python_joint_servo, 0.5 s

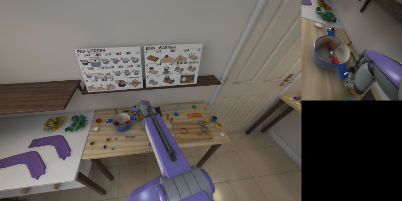R joints 8 79 47 24 -48 -40, 663 -12 112, 1 2 -100, 93 36 1, 1, tips 17 32 104, 19 63 104, 7 33 72, -8 28 67, -17 31 58. Torso joints 708. Base. Camera 31 135 892, 66 -31 -69, -43 -90 0
arm.servo_j([0.136, 1.387, 0.047, 0.422, -0.842, -0.693])
arm.gripper.move(0.001)
arm.move_thumb(0.017, 0.032, 0.104)
arm.move_index(0.019, 0.063, 0.104)
arm.move_middle(0.007, 0.033, 0.072)
arm.move_ring(-0.008, 0.028, 0.067)
arm.move_little(-0.017, 0.031, 0.058)
torso.move(0.708)
base.move(0.000, 0.000, 0.000)

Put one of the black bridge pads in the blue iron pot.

arm.servo_j([0.135, 1.365, 0.049, 0.429, -0.823, -0.704])
arm.gripper.move(0.000)
arm.move_thumb(0.018, 0.035, 0.103)
arm.move_index(0.019, 0.059, 0.102)
arm.move_ring(-0.008, 0.028, 0.066)
arm.move_little(-0.016, 0.031, 0.059)
